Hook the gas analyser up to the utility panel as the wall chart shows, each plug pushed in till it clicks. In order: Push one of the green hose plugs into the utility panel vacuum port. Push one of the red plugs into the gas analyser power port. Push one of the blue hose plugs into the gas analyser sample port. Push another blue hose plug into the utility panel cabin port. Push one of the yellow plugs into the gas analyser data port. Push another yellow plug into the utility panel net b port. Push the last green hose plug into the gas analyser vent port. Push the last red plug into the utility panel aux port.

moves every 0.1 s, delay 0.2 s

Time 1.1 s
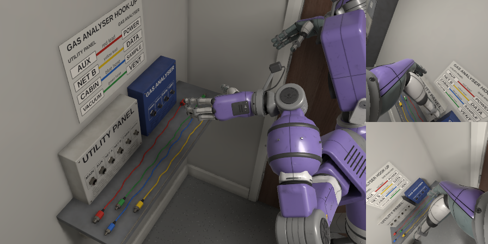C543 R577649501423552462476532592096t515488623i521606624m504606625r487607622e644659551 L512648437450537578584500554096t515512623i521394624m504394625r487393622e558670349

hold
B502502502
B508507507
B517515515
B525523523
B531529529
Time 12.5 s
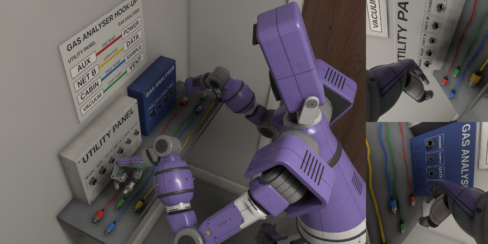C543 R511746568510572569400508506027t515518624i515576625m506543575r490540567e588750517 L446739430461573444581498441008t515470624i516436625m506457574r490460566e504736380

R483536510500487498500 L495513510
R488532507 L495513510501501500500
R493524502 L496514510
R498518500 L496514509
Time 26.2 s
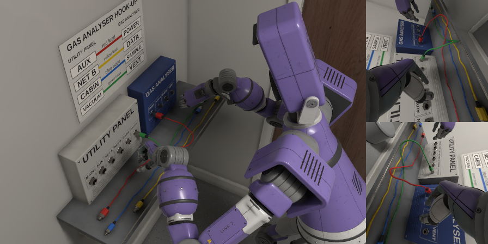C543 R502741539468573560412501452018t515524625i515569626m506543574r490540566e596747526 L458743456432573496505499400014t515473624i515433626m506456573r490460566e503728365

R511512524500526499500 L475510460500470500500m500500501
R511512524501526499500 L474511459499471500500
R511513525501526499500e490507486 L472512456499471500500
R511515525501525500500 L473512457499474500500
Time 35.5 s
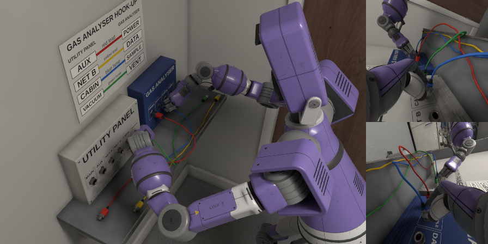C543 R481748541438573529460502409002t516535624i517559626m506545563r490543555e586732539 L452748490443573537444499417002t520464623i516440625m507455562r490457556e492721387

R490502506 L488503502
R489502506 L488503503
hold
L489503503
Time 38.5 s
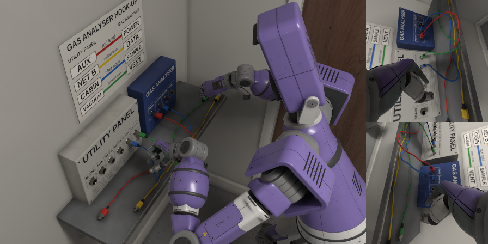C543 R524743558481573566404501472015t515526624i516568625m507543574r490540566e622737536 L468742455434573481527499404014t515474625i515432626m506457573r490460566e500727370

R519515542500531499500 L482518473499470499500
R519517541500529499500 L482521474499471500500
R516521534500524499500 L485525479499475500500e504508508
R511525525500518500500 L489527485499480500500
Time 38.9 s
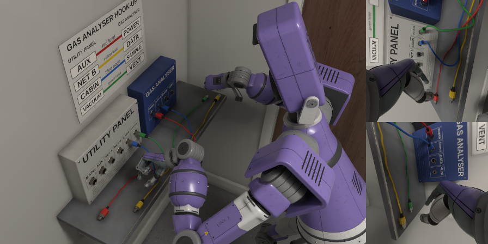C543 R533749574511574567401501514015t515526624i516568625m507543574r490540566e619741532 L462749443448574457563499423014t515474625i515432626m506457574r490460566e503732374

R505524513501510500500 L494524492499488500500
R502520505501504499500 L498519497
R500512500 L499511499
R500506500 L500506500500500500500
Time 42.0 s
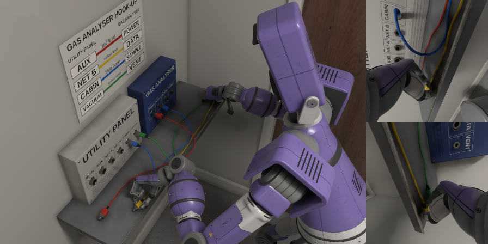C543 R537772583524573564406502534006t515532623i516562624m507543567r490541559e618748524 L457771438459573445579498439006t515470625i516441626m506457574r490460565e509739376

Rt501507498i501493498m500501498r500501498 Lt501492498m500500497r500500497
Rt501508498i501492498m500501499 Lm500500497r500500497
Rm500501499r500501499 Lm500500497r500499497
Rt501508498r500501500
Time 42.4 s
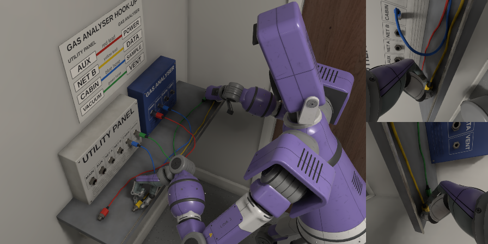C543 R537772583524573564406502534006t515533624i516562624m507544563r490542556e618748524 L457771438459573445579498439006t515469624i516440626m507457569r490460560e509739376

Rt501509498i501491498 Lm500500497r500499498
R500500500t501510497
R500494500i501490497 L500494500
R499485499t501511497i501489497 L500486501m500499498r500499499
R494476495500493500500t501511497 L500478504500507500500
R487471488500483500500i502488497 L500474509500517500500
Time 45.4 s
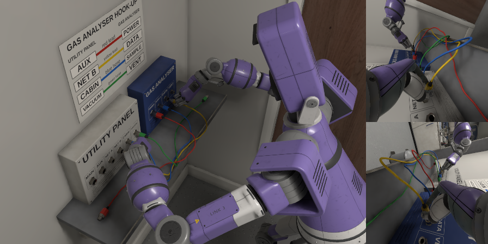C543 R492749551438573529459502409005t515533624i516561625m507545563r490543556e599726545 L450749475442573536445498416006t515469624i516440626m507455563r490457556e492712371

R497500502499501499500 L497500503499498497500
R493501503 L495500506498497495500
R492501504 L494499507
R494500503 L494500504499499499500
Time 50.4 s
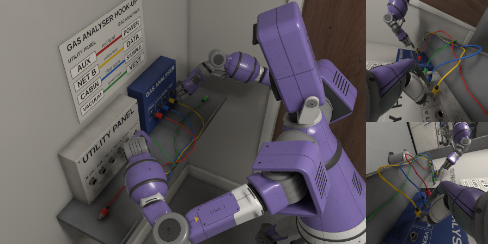C543 R496739551441574532454502411012t518528624i516567625m507544566r490542559e602722548 L452739472443576532449498414018t516476624i515430625m507456569r490460563e491707368

R519507519500528500500m500499504r500499504 L485511476499472501500m499500502
R515510521500528500500m500500502e513507494 L484513479500472501500
R513511521500528500500m500500501 L485514481500472501500
R511511522500529500500 L486516481500471501500
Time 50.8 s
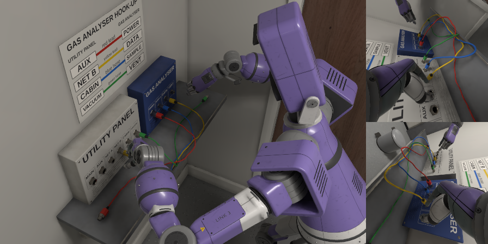C543 R509738557457574552425502434014t516526625i515567625m506543573r490541565e617719549 L449740459435575509483498401017t515476625i515430625m506457573r490460566e495707360

R510512522500530500500m500500501 L486516481500471501500
R510513522500530500500 L485516481499471501500
R510513523501529500500 L485516481499472501500
R510513524501529500500 L484516480499472501500e498512516
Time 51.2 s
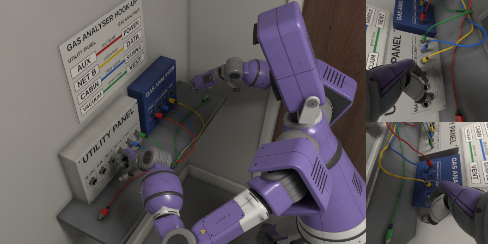C543 R514743566480574564405502468014t516526625i515567625m506543574r490540566e617725545 L443745450435575484522498403017t515476625i515430625m506457574r490460566e496713362

R510515525501529500500 L483518478499472501500e498511516
R510518525500529499500 L482518478500472501500e499511517
R508522521500526499500 L483519478500475501500
R506526516500523499500 L484517478499478501500
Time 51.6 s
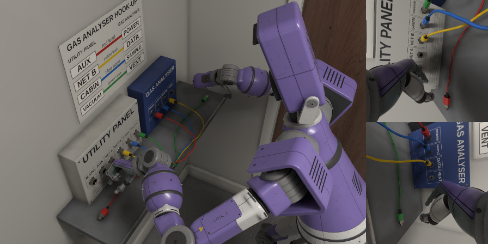C543 R519747575503573568400501503014t516526625i515567625m506543574r490540566e611733541 L437751442444574462554498416017t515476625i515430625m506457574r490460566e496718368

R503525508501514499500 L488514482499486500500
R501519502501506499500 L492509488
R500512499500502500500 L495505492
R500505500 L498502496
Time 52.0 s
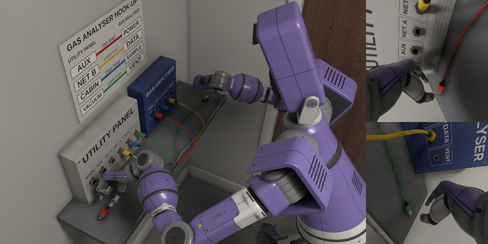C543 R523757583527573562408501538014t516526625i515567625m506543574r490540566e604738537 L431758431460573445579498439017t515476625i515430625m506457574r490460566e496721373

hold
L500501501
hold
L500500500
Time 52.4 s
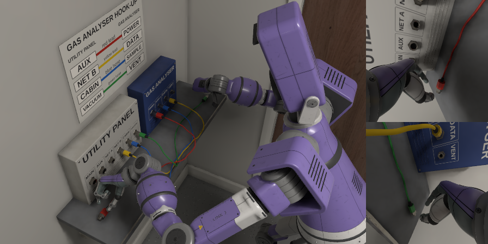C543 R523760583528573562408501540014t516526625i515567625m506543574r490540566e604739535 L430760429460573445580498440017t515476625i515430625m506457574r490460566e496721371

hold
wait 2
R500507500t500501500 L499507500500497500500
R499513499500499500500 L498513500500495500500
R499519499 L497518502500495500500
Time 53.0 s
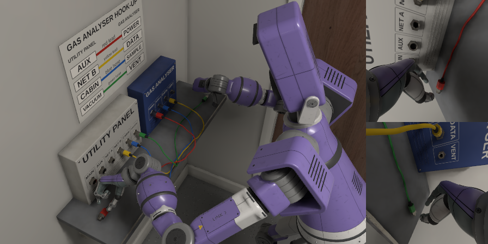C543 R523760583528573562408501540014t516526625i515567625m506543574r490540566e604739535 L429760429460573445580498440017t515476625i515430625m506457574r490460566e496721371

R499518499t499500500 L496517502500497501500
R500517499 L497517502500498500500
R500514500 L498514501
R500510500 L499511501
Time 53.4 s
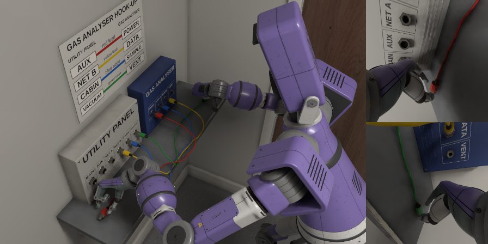C543 R523768583528573562408502539013t515527625i515567625m506543574r490540566e605741534 L428767430463573443584499445017t515476625i515430625m506457574r490460566e497724375

R501508500 L499508500
R500504500 L500504500
R500502500
hold
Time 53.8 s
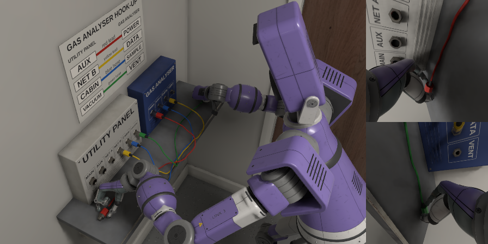C543 R523772583528573562408502539013t515527625i515567625m506543574r490540566e605742533 L428771430464573442584498445017t515476625i515430625m506457574r490460566e497726377

hold
Rt500505500i500496500 Lt500494500i500504501
hold
Rt500505500i500495500 Lt500494500i500505500
Rt500505500i500495500 Lt500495500i501507500
Rt500505500i501495500 Lt500495500i501507500
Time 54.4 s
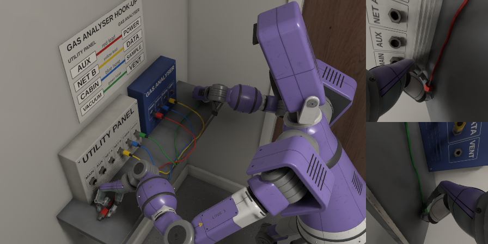C543 R523772583527573562408501539009t515530625i515565625m506543574r490540566e605742532 L428771430464573442584498445012t515472625i515432626m506457574r490460566e498726377

Rt500501500i500498500 Lt500497499i500504499
Rt501507498i501493498m500500499r500500499 Lt501490496i501510496m500500498r500500498
Rt501513495i502486495m500500497r500500497 Lt502483494i502515494m500500497r500500497
Rt502517493i503483493 Lt502481494i503516495
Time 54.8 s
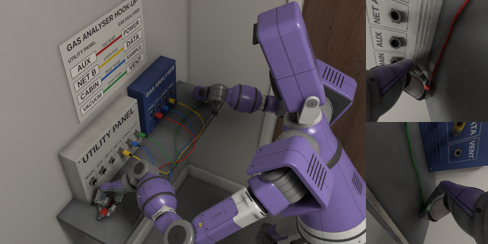C543 R523772583527573562408501539005t515533625i515562626m506543574r490540566e605742532 L428771430464573442584498445008t515469625i516435627m506457574r490460566e498726377

Rt501511496i502489496m500500497r500500497 Lm500500497r500500497
Rt501507498i501494498m500500497r500500497 Li502516495m500500497r500500497
Rm500500497 Lt502483494m500500497
Rm500500497r500500497 Lm500500497r500500497
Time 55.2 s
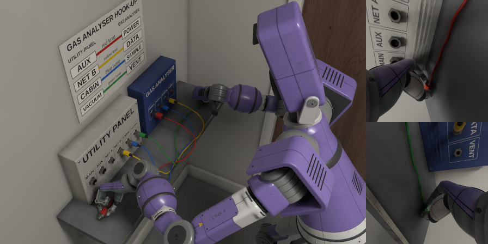C543 R523772583528573562408501539003t515534624i516560625m507543571r490540563e605742532 L428771430464573442584498445006t515468624i516436626m506457571r490460563e498726377

Rm500500497
Rm500500497r500501497 Lm500500497r500499497
hold
Rm500501498 Lm500500497r500499498
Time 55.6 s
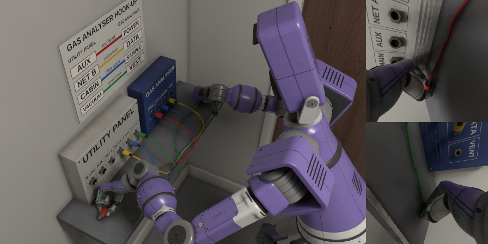C543 R523772583528573562408501539004t515533624i516561625m507544568r490540560e605742532 L428771430464573442584498445006t515468624i515436625m506456568r490460559e498726377

Rm500501498r500501499
R500496500 L501496500
R500487500 L502488499t502484495m500499498r500498499
R498479498500494500500 L504480499500506500500
R497476494500484500500 L507478501500516500500e499484474
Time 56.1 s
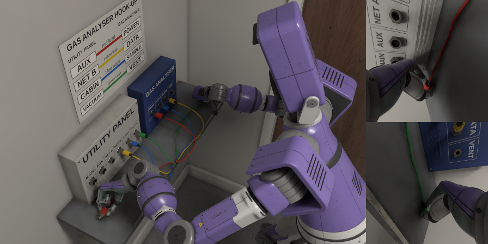C543 R523771583528573562408502539005t515533624i516561625m507545564r490542557e605742532 L428770430464573442584498445006t515468624i515436625m506456564r490458556e498726377

R495477490500475500500 L509480503500525500500
R494480488500472500500t501509497r500501500 L510483504500528500500
R493485487500471500500t501510497i501491498m500500499 L511486505500528500500
R492488487500471500500t502512497i502490497r500501499 L510487506500528500500
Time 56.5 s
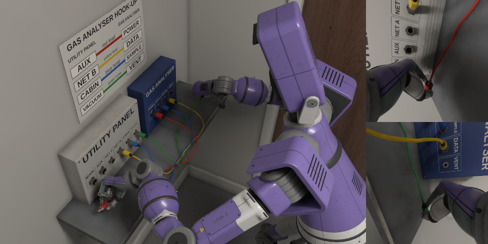C543 R521761580512573567401502516005t515533624i516561625m507545564r490542557e611737537 L430762431451573453568498427007t515468624i515436625m506455562r490456555e497721368

R492490488499472500500t502513496i502487496 L509489507500529500500
R491490488499471500500t502514495i502486495 L509490507500529499500
R491490488499470500500t502516494i503484494 L509491507500529499500
R492490489499471500500i503484494 L509491508501528499500
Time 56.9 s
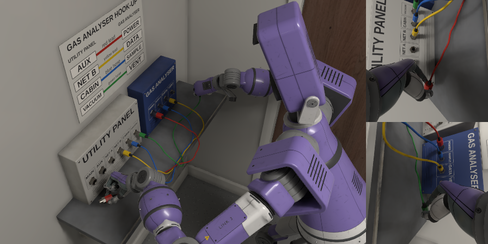C543 R517757575489573568402502481004t515534624i516561625m507545563r490543556e619727543 L434757434437573472539498408007t515468624i515436625m506455562r490456555e500714356

R492491489499471500500 L508491508501529500500
R490491490499472500500 L507491508500529500500
R488491490500472501500 L505491509500529499500
R486490490500471501500 L503491511500529499500
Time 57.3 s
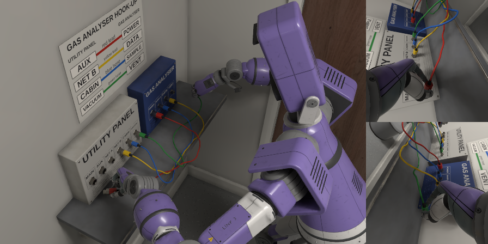C543 R513753570463573557418503443003t515534624i516561625m507545563r490543556e622716550 L437753438432573499500498400007t515468624i515436625m506455562r490456555e501706349

R482492490499472500500 L501492515501528500500
R478494491499476500500 L499494519501525500500
R478497492500483500500 L496495519501520500500
R482499494500492500500 L495498516
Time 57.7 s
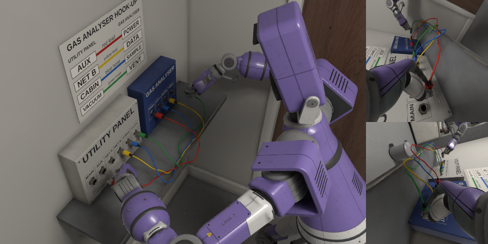C543 R505749565442573536449502414003t515534624i516561625m507545563r490543556e616715551 L439750445438573528457498410007t515468624i515436625m506455562r490456555e499701350

R488499496t502513496i501487496 L496500511
R494500499t501508498i500492498 L498500506500500500500
Rt501506498i500494498 L499500502
hold
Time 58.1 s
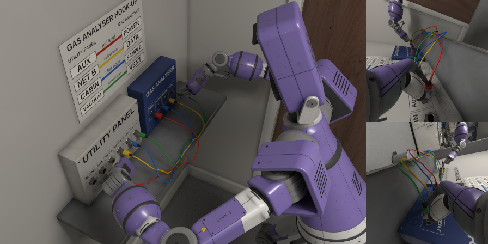C543 R498749562438573529459502409004t515534624i515561625m507545563r490543556e605718550 L437749451442573536446498416007t515468624i515436625m506455562r490456555e495704357

R500500500r500500501
Ri501494498
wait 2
R496500502500499499500 L496500501499501498500e495496506
R493500504499498498500 L492500503498502497500e493497511
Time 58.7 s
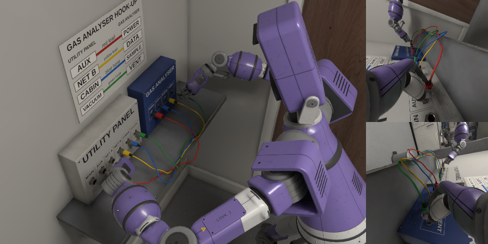C543 R498749562438573529459502409004t515533624i516561625m507545563r490543556e605718550 L437749451442573536446498416007t515468624i515436625m506455562r490456555e495704357

R492499505 L492500504
R494500504 L494500504499501499500
R496500502 L496499502
R496500502 L496499502
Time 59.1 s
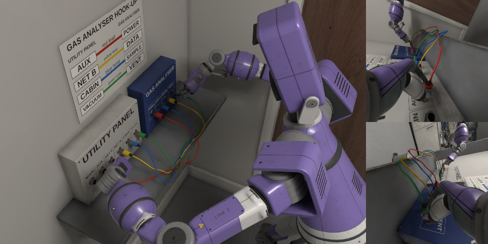C543 R496749564439575527460502408004t515533624i516561625m507545563r490543557e601718550 L435749452445575536444499417007t515468624i515436625m506455562r490456555e493703361

R497499502500501500500t501508498i501493498
Rt500510498i501491498
Rt500511497i501489497r500500499
Rt500512496i502487496
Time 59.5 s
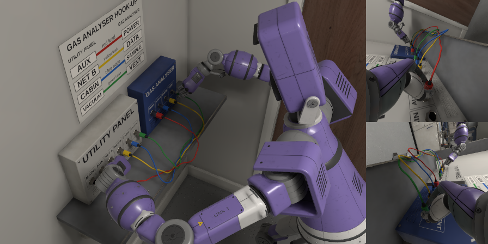C543 R495749564439575527460501408004t517534624i516561625m507545563r490543557e599719550 L434749453445575536444498417007t515468624i515436625m506455562r490456555e492704362

Rt500517494i503482493 Lt502480493i504521492m500500501
R497501502t502527488i506472487m500500501r500499501 L497500501500499500500t503470487i506531486r500501501
R496500503t503532484i507467483 L495500501t504466484i506534483
R495500504t503533484m500501500 L494500502i506534483
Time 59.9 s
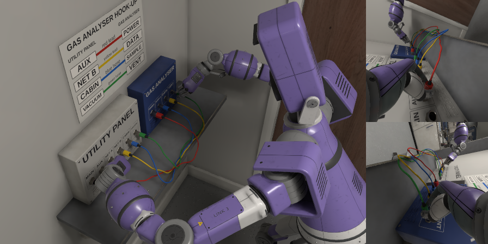C543 R495749564440575528460502408003t517535624i515561625m507545563r490543556e599718550 L434749453445575536444498417007t515468624i515436625m506455562r490456555e492704362

R494500505500501500500t502532485i507467483r500501499 L492500502500499500500t504466484
R493501506 L492500502r500499499
R493500506 L492500502
hold
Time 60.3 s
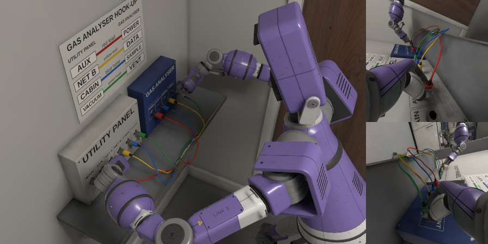C543 R494749565440575528460501408002t518536624i516561625m507545563r490543557e598718550 L433749453445576535444499417006t516467624i516436625m506455563r490457556e492704364

R494500505501501501500 L492501501
R495501505t500531485
hold
hold
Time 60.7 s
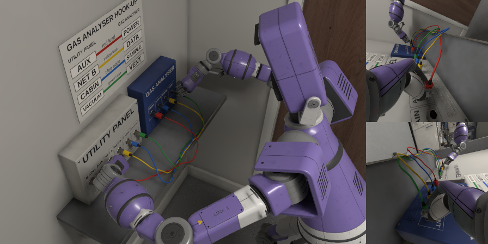C543 R494748565440575528460502408002t518536624i516561625m507545563r490544556e597718549 L433749453445576535444499417006t516466624i516436625m506455563r490456555e492704364

R494501506 L491501502
R493502507 L488501503
R492502508 L487501503
R491501509 L487501503
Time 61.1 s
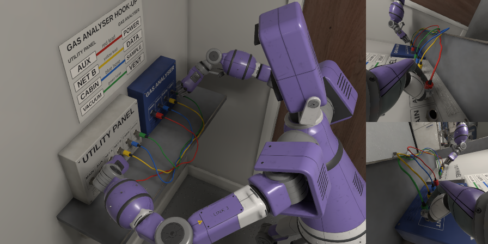C543 R494749565440575528460502408002t518536624i516561625m507545563r490544556e597718549 L432749453446576535444499417005t516466624i516436625m506455563r490456555e492704364

R490501508t502532484 L489501502
R490501507 L488501502t501468485m500499499
R491502507 L488501503t502467484
R491502507 L488501503501498501500
